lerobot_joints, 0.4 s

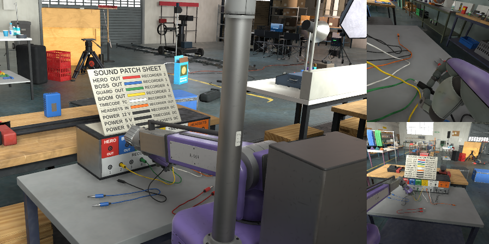R joints -5 81 161 -44 -91 145, 699 -98 83, 37 -29 -88, -61 -79 0, 0, tips 20 37 104, 19 56 104, 7 33 70, -8 29 64, -17 31 57. Torso joints 654. Base. Camera -680 690 751, 81 -51 -28, -52 -85 4
{"j1.pos": -5.0, "j2.pos": 81.0, "j3.pos": 161.3, "j4.pos": -44.1, "j5.pos": -91.0, "j6.pos": 145.4, "grip.pos": 0, "thumb_x.pos": 20.0, "thumb_y.pos": 36.8, "thumb_z.pos": 104.1, "index_x.pos": 19.1, "index_y.pos": 56.4, "index_z.pos": 103.7, "middle_x.pos": 6.6, "middle_y.pos": 32.6, "middle_z.pos": 69.7, "ring_x.pos": -8.0, "ring_y.pos": 28.9, "ring_z.pos": 64.3, "little_x.pos": -16.8, "little_y.pos": 31.0, "little_z.pos": 56.8, "t1.pos": 654.5, "forward.pos": 0.0, "left.pos": 0.0, "turn_left.pos": 0.0}

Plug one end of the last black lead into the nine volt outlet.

{"j1.pos": 0.7, "j2.pos": 79.6, "j3.pos": 155.0, "j4.pos": -42.6, "j5.pos": -95.9, "j6.pos": 152.1, "grip.pos": 0, "thumb_x.pos": 20.4, "thumb_y.pos": 45.6, "thumb_z.pos": 97.7, "index_x.pos": 21.0, "index_y.pos": 48.6, "index_z.pos": 99.2, "middle_x.pos": 6.5, "middle_y.pos": 32.6, "middle_z.pos": 70.4, "ring_x.pos": -8.5, "ring_y.pos": 29.1, "ring_z.pos": 62.6, "little_x.pos": -15.9, "little_y.pos": 31.0, "little_z.pos": 57.6, "t1.pos": 654.5, "forward.pos": 0.0, "left.pos": 0.1, "turn_left.pos": 0.0}
